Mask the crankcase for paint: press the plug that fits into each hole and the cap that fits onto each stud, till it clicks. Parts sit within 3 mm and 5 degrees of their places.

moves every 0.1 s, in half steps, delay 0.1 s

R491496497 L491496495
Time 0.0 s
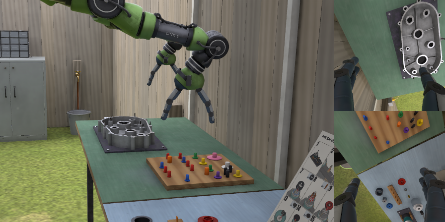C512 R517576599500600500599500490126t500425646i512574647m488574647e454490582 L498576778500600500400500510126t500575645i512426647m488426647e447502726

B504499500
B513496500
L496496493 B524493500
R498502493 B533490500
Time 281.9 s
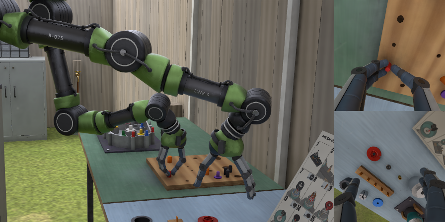C512 R539609536500600500590500457126t500425646i512574647m488574647e475522541 L505632633492600498591508540005t500511645i512490647m488489646e415595658

Lt500501500i500500499m500505500
Lt500498499i500502499m500503499
Lt500495498i500504498
hold
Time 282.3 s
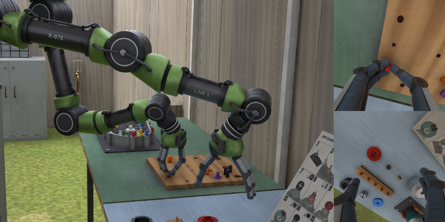C512 R539609536500600500590500457126t500425646i512574647m488574647e475522541 L505632633492600498591508540002t500511646i512492647m488492647e415595658

hold
L499492501
L499486501
L497476500
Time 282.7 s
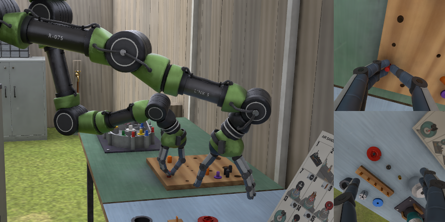C512 R539609536500600500590500457126t500425646i512574647m488574647e475522541 L505632633492600498591508540000t500509646i512493646m488491647e415595658

L499470499
L499462499
L497456500
L496446504500498500500
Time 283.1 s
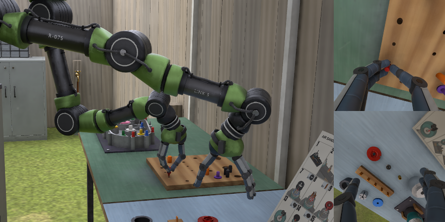C512 R539609536500600500590500457126t500425646i512574647m488574647e475522541 L505628633492600498591508540000t500508646i512493646m488490647e416594658

L492438512500496500500
L483432530500490500500
L472434550500484500500
L454444575500476500500
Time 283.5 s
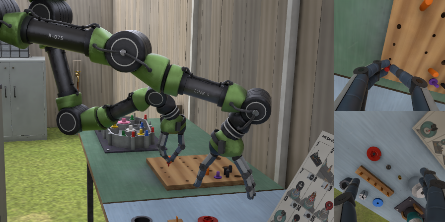C512 R539609536500600500590500457126t500425646i512574647m488574647e475522541 L504619634493600497591508541000t500508646i512493646m488490647e417594657

L441454592500470500500
L430466604501466501500
L426474611501464501500
L426484617501462501500
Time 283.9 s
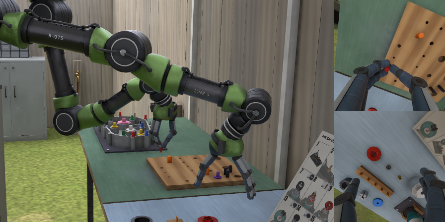C512 R539609536500600500590500457126t500425646i512574647m488574647e475522541 L496610648493600496583508555000t500508646i512493646m488490647e412595661

L429490620501462501500
L426496620501462501500
L424496618503462500500
L424500616503462500500
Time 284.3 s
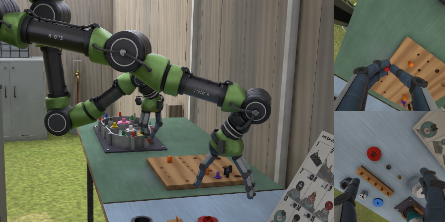C512 R539609536500600500590500457126t500425646i512574647m488574647e475522541 L484608667494600495570508571000t500508646i512493646m488490647e402597665

L427502615503462500500
L426502617501460501500
L424500618501460501500
L423496620503460500500
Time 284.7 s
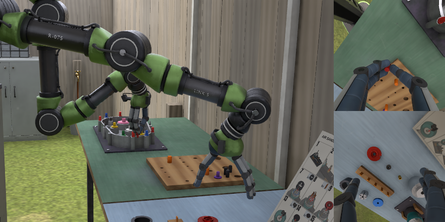C512 R539609536500600500590500457126t500425646i512574647m488574647e475522541 L473608685496600494553508584000t500508646i512493646m488490647e393597666

L424496618503462500500
L424498618503462500500
L426502617503462503500
L429504614503462503500
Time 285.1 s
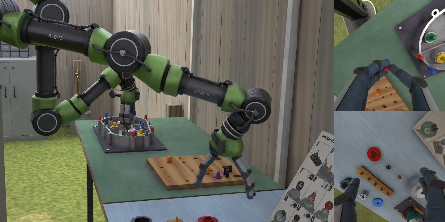C512 R539609536500600500590500457126t500425646i512574647m488574647e475522541 L461608705497600493534508594000t500508646i512493646m488490647e389597663

L433506610503464500500
L440506602503468500500
L446506592503472500500
L453506579501476501500
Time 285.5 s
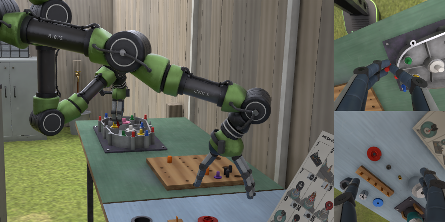C512 R539609536500600500590500457126t500425646i512574647m488574647e475522541 L450609722499600493514507599000t500508646i512493646m488490647e391597663

L458508568501478501500
L465510555501482501500
L469512545503486500500
L476516532503490500500
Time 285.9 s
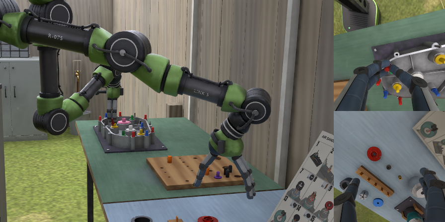C512 R539609536500600499590500457126t500425646i512574647m488574647e475522541 L443610734499600493501507600000t500508646i512493646m488490647e394597665

L481518523503492500500
L488520510
L494520503
L499518499
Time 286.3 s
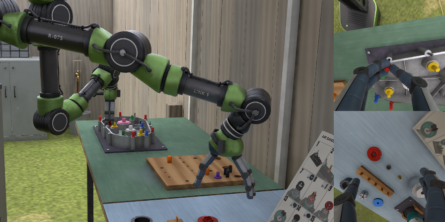C512 R539609536500600499590500457126t500425646i512574647m488574647e475522541 L440613739499600494496506600000t500508646i512493646m488490647e394597665

L500516497
L499510499
hold
L499502501
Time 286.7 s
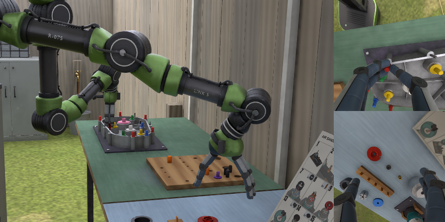C512 R539609536500600499590500457126t500425646i512574647m488574647e475522542 L440616739499600494495506600000t500508646i512493646m488490647e393597664

hold
hold
hold
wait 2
L497500500
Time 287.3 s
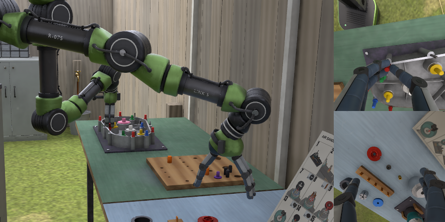C512 R539609536500600499590500457126t500425646i512574647m488574647e475522542 L440616739499600494495506600000t500508646i512493646m488490647e393597664

L497504500
L497508500
L497510500
L497510500
L497512500
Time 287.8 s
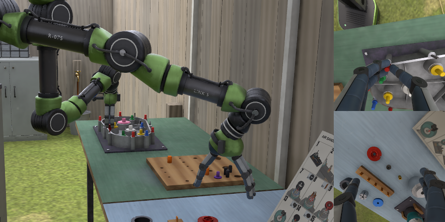C512 R539609536500600499590500457126t500425646i512574647m488574647e475522541 L440617739499600494495506600000t500508646i512493646m488490647e393597663

L497512500
L497512500
L497510500
L499510499
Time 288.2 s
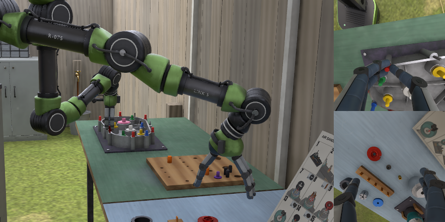C512 R539609536500600499590500457126t500425646i512574647m488574647e475522541 L440619739499600494495506600000t500508646i512493646m488490647e392597662

hold
L499504499
hold
hold
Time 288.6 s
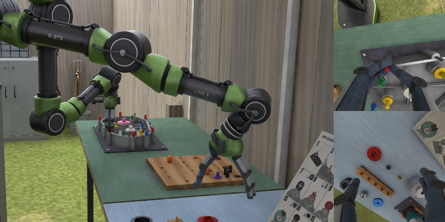C512 R539609536500600499590500457126t500425646i512574647m488574647e475522541 L440620739499600494495506600000t500508646i512493646m488490647e392597662

hold
L499502499
L499506499m500504498
L499508499
L497508500
L497508500t500496498
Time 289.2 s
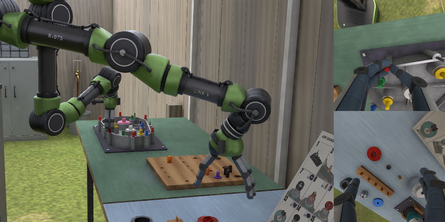C512 R539609536500600499590500457126t500425646i512574647m488574647e475522542 L440621739499600494495506600000t500508646i512494646m488491647e391597662

L497508500i500503499
L497510500t500495498m500505499
L497510500i500503499
L497510500
